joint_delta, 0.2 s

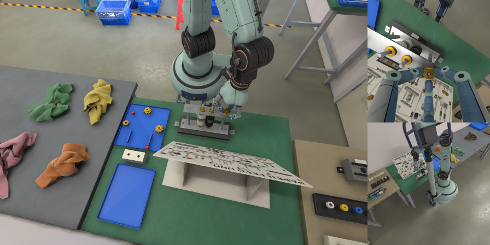R joints -34 -9 127 -10 54 -51, 258 156 940, 0 -5 -100, 0 100 -5, 23, tips 0 -20 145, 15 11 144, -18 11 145. Torso joints 155. Base. Camera 626 71 1484, -47 -11 -88, -18 98 -3

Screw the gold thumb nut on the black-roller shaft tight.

R502500499501501202499t500499500i501498499m500500500 B500500500
